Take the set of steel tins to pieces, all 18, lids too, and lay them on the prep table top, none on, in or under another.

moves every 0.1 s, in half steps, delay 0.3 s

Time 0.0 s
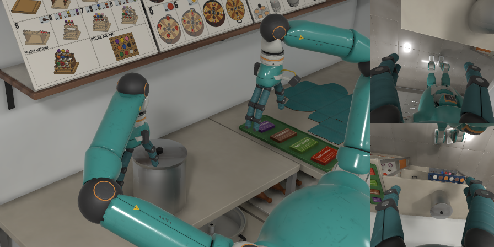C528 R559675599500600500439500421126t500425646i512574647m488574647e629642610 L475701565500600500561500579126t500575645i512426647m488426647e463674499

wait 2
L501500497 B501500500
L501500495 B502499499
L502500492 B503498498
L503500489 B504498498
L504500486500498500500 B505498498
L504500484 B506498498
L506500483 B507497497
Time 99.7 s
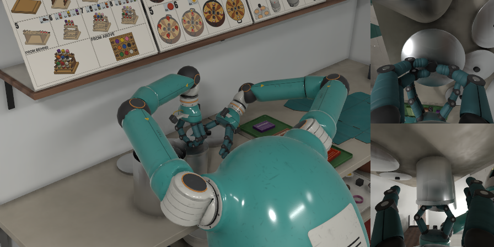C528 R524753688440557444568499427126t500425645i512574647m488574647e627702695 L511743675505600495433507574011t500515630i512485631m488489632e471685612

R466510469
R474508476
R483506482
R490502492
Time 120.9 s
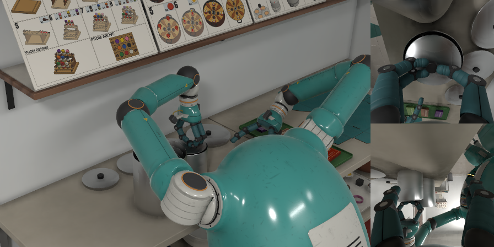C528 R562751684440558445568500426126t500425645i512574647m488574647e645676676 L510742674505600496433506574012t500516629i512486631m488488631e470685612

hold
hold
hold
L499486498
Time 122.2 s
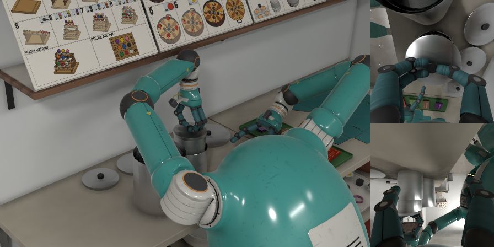C528 R562751684440558445568500426126t500425645i512574647m488574647e645676676 L510726674504600495433507574012t500516629i512486631m488488631e474677612

L529458490
L547478486
L557492483
L556496481
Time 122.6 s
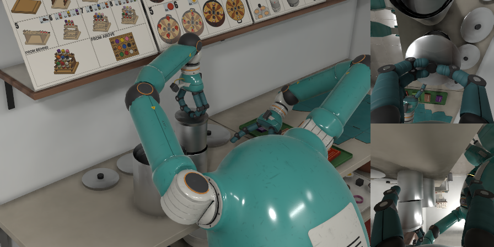C528 R561751684440558445568500426126t500425645i512574647m488574647e645676676 L513714673504600495433507574012t500516629i512486631m488488631e478671611

L558496480499500498500
L558496480
L558498480
L556500481
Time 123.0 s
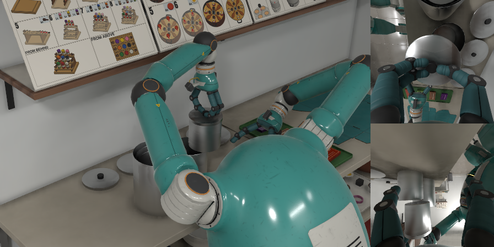C528 R561751684440558445568500426126t500425645i512574647m488574647e645676676 L526713670504600495433507574012t500516629i512486631m488488631e482670612

L553508483
L545520485
L527538491
L508552498
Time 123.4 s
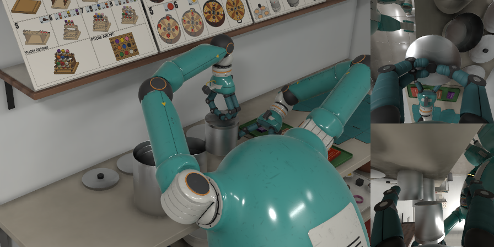C528 R562751684440558445568500426126t500425645i512574647m488574647e645676676 L538715666505600494433507574012t500516629i512486631m488488631e487669613

L500558500
L500560500
L500558500
L500556500
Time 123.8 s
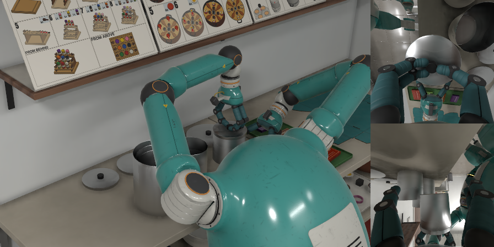C528 R561751684440558445568500426126t500425645i512574647m488574647e645676676 L541726664505600494433507574012t500516629i512486631m488488631e486674615

L499550498t500485491i500516490m500515490
L499546498
L500536500
L500522500
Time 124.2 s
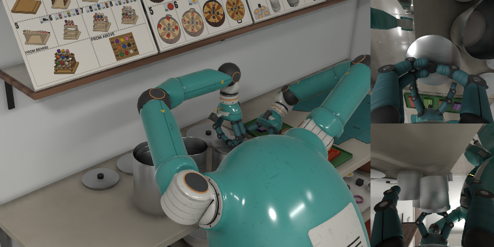C528 R562751684440558445568500426126t500425645i512574647m488574647e645676676 L542739664505600494433507574012t500516629i512486631m488488631e484680616

L500508500
hold
L500496500
hold
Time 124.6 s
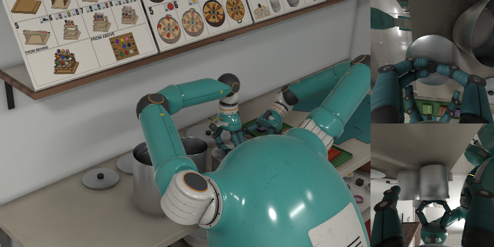C528 R562751684440558445568500426126t500425645i512574647m488574647e645676676 L541745664505600494433507574012t500516629i512486631m488488631e484683617

hold
hold
hold
L500500500
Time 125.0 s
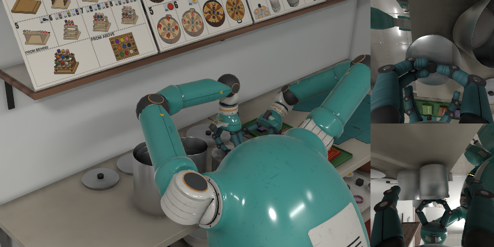C528 R562751684440558445568500426126t500425645i512574647m488574647e645676676 L541745664505600494433507574012t500516629i512486631m488488631e483683617

L500502500
L502504499
L502504499
L500504500
L500504500
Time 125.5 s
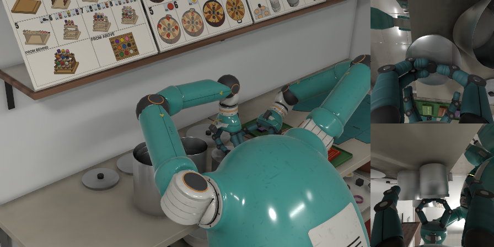C528 R562751684440558445568500426126t500425645i512574647m488574647e645676676 L542746664505600494433507574012t500516629i512486631m488488631e483684617

L500504500
L500504500
L499506498
L499508498
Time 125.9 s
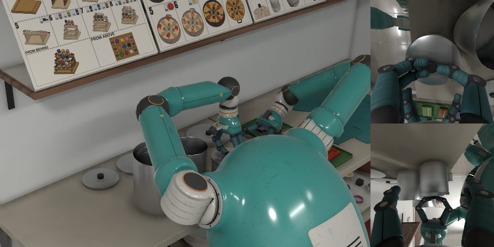C528 R562751684440558445568500426126t500425645i512574647m488574647e645676676 L542748665505600494433507574012t500516629i512486631m488488631e483685618

L500496500
L499496498
hold
hold
hold
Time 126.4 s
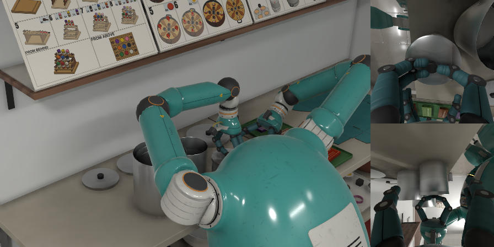C528 R562751684440558445568500426126t500425645i512574647m488574647e645676676 L542748665505600494433508574012t500516629i512486631m488488631e484685618

hold
R494504494t500504501i500496500m500496500 L500498500
R487510487t500506502i500496501m500496501 L500500500
R481518479t500503500i500497499m500497499
R476522475t500505502i500497501m500498501
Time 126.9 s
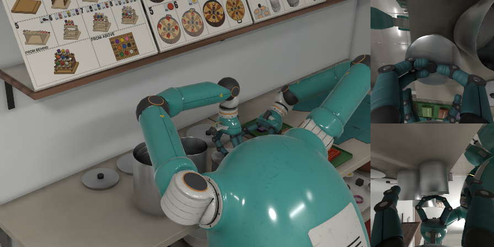C528 R561751684440558445568500426126t500425645i512574647m488574647e645676676 L542748664505600494433507574012t500516629i512486631m488488631e483685618

R470524469498500501500t500511503i500492503m500492503
R465524465t500501500i500498500m500499500
R463522464t500506501i500494501m500495501
R464518466t500509501i500492501m500492501
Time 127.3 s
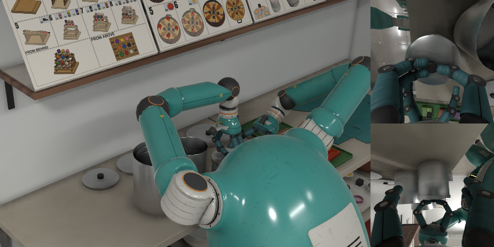C528 R557755679440558445568500426122t500431647i512569647m488570647e644679679 L542748665505600494433508574012t500516629i512486631m488488631e483685618

R465516468t500494498i500505498m500504498
R468512470i500507498
R474508476t500489497
R481506483
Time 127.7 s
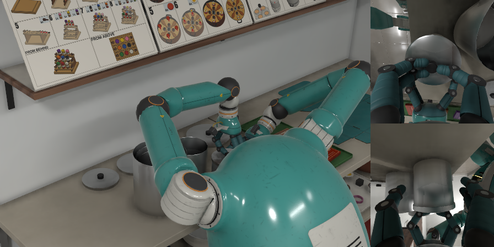C528 R549759672440557444568500426105t500440649i512562649m488562649e642685683 L542748665505600494433508574012t500516629i512486631m488488631e483685618

hold
R498500497
hold
hold
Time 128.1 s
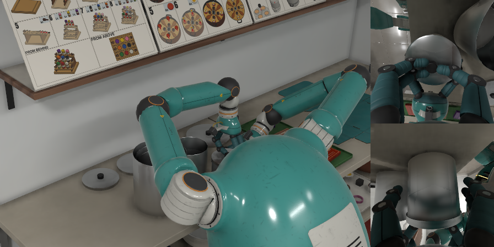C528 R544761667440557444568499426123t500429646i512570647m488570647e641688685 L542748665505600494433507574012t500516629i512486631m488488631e483685618

hold
Rt500506500i500495500m500495500
hold
Ri500495500m500495500
Rt500503500i500496500m500496500
Ri500496500m500495500
Rt500502500i500496500
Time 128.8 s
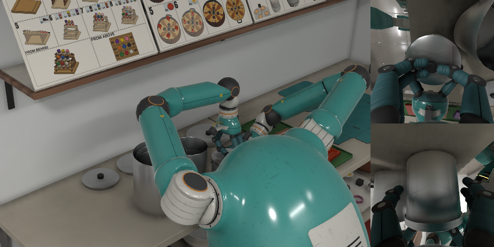C528 R544761667440557444568500426113t500435646i512564647m488564647e641688685 L542748665505600494433508574012t500516629i512486631m488488631e483685618

Rt500502500i500496500m500496500
Rt500503500i500496500m500495500
Rt500503500i500496500
Rt500503500i500495500m500501500
Rt500503500i500495500m500501500
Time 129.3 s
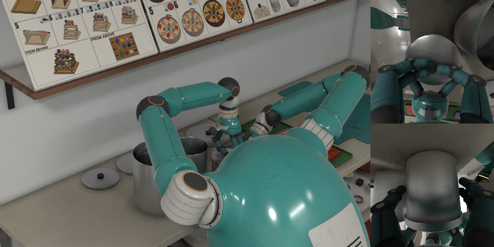C528 R544761667440557444568500426105t500438646i512559647m488559647e641688685 L542748665505600494433508574012t500516629i512486631m488488631e483685618

Rt500503500i500500499
Rt500504500i500501500
Ri500496501m500496501
Rt500511501i500488501m500489501
Rt500518501i500481501m500483501
Rt500520501i500481501m500483501
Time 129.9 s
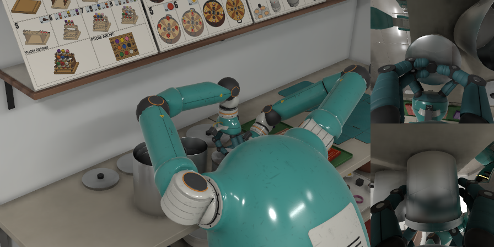C528 R544761667440557444568500426097t500442646i512556647m488558647e641688685 L542748665505600494433507574012t500516629i512486631m488488631e483685618

Rt500522500i500481500m500483501
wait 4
L500498500
L500494500
L502490499
L502486499
L502484499
L500488500
L498492501
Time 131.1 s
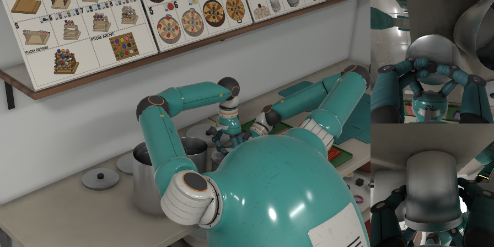C528 R544761667440557444568500426096t500443646i512555647m488557647e641688684 L542747664505600494433508574012t500516629i512486631m488488631e484684617

L498490501
L500490500
L500490500
hold
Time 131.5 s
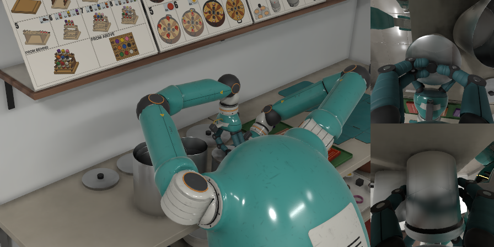C528 R544761667440557444568500426096t500443646i512555647m488557647e641688685 L542745664505600494433507574012t500516629i512486631m488488631e484683617

hold
hold
Rt500511501i500491501m500492501 L499482498
Rt500501500i500500501m500500501 L499462498
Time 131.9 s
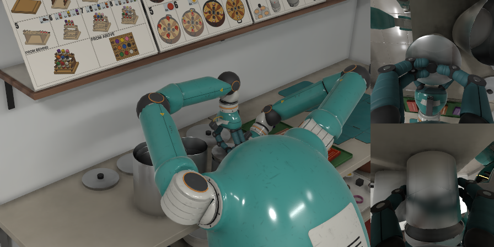C528 R544761667440557444568500426096t500443646i512555647m488557647e641688685 L542743665505600494433507574012t500516629i512486631m488488631e484682617

Rt500498500i500502500m500502500 L496446498
Rt500497500i500503500m500503500 L492432495t500488494i500513492m500512491
Rt500497500i500503500m500503500 L481420488500498500500t500490495i500512493m500511492
R500500500t500492500i500508500m500507500 L467422480500496500500
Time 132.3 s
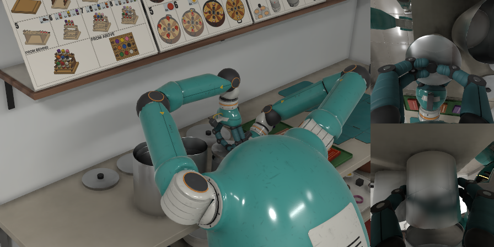C528 R544761667440557444568500426099t500442646i512556647m488558647e641688685 L541738664505600494433507574012t500516629i512486631m488488631e484679616

R506496506t500492500i500509500m500507500 L445448465498490501500
R513492513 L426476453498486501500
R521488520 L416492448500486500500t500489495
R528484528 L415498446500486500500t500487494i500513492m500513491
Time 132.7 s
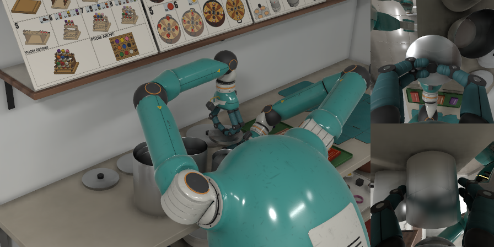C528 R544761667440557444568500426110t500436646i512562647m488564647e641687684 L536721661505600495431507572012t500516629i512486631m488488631e478671611

R535480532 L416500445498484501500t500486492i500515491m500514490
R537478536 L416502445498484501500t500485491i500515490m500515489
R534476542 L416502445498486501500
R525476546 L415502446498486501500
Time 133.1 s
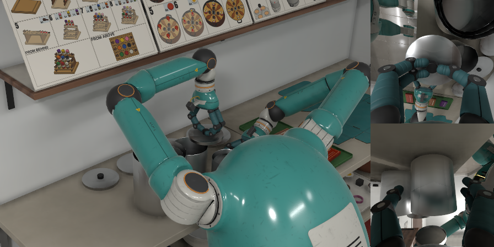C528 R549758672440557444568500426119t500432646i512567647m488567647e643682681 L518720649505600496423507564012t500516629i512486631m488488631e459670599

R502476547 L417500447498486501500
R482478548 L416500445499484498500t500486492i500514491m500513490
R466482541 L416498448499484498500t500490495i500511493m500511492
R458484534 L416500448498486501500
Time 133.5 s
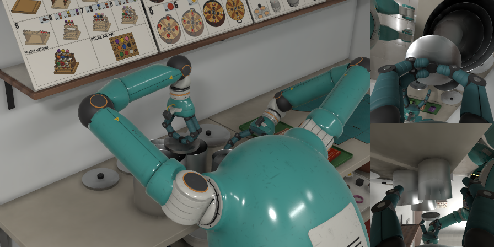C528 R555753681440557445567500426119t500431646i512567647m488567647e643679679 L499720637505600496416507555012t500516629i512486631m488488631e444671583

R453484535 L415500446498486501500e467504413
R454484536 L415500446498484501500
R458484532 L416500448500484500500t500489494i500512493
R462486530 L416506452500486500500t500490495i500511493
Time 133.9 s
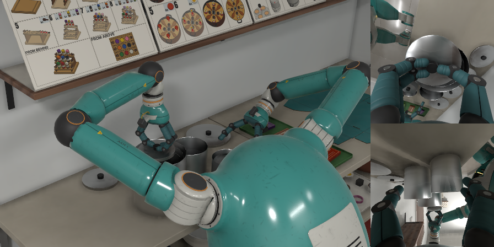C528 R548749690440557444568500426119t500431646i512567647m488567647e640688685 L481720625506600497411507545012t500516629i512486631m488488631e435673564

R469490523 L418526463498484501500
R479494515e482510513 L423548476498482501500
R489498509 L437568495499484503500
L448580510501484502500
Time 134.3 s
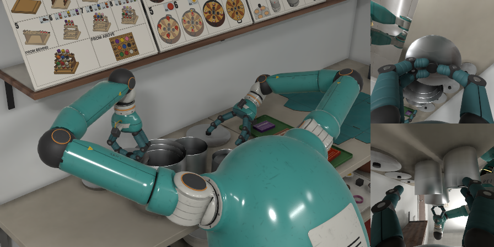C528 R539745697440557444568500427119t500431646i512567647m488567647e635695690 L462721614507600498406507534012t500516629i512486631m488488631e430677546

L453586519500484500500t500488494i500512493m500512492
L450582522500486500500t500486493i500514492m500513491
R500498500 L448574531501488502500t500485491i500515491m500514490e495526519
L441564542501490502500
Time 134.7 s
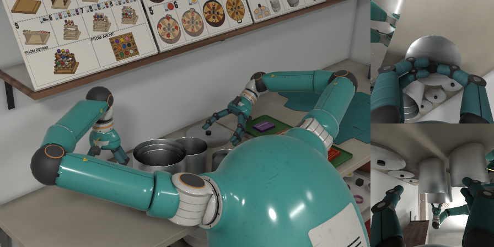C528 R537745699440557444568499426119t500431646i512567647m488567647e633695691 L449737614507600498403507521012t500516629i512486631m488488631e428684543

L438546555501494502500
L434530565
L433522567
L433518567
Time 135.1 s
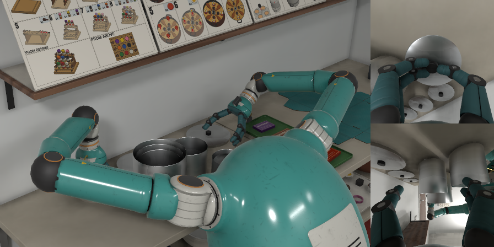C528 R537745699440557444568500426119t500431646i512567647m488567647e633696691 L437752622507600498401507513012t500516629i512486631m488488631e427690550

L432518570
L435520571
L448532558
L464544545
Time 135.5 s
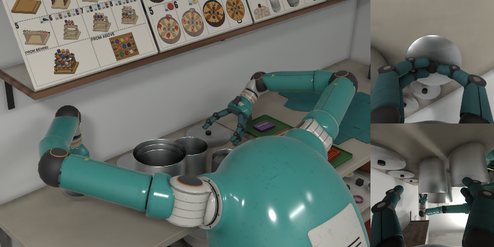C528 R537745699440557444568500426119t500431646i512567647m488567647e633696691 L422757636507600498401507513012t500516629i512486631m488488631e430696566

L482546525
L494540510
L499524503t500486493i500514492m500513491
Lt500490495i500511494m500510493
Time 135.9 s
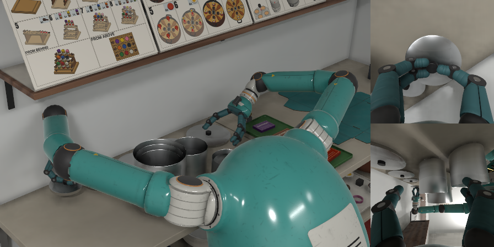C528 R537745699440557444568500426119t500431646i512567647m488567647e633696691 L412765648507600498401507513012t500516629i512486631m488488631e435702579

hold
hold
L500500500
L500504500
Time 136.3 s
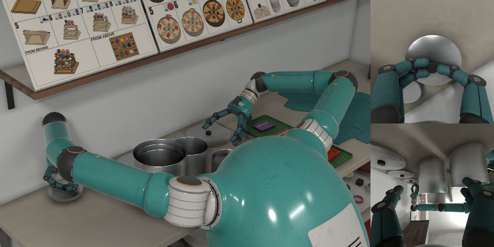C528 R537745699440557444568500426119t500431646i512567647m488567647e633696691 L412770648506600499401507513012t500516629i512486631m488488631e435704580

L500508500
L500508500
L500508500
L500508500
L500508500
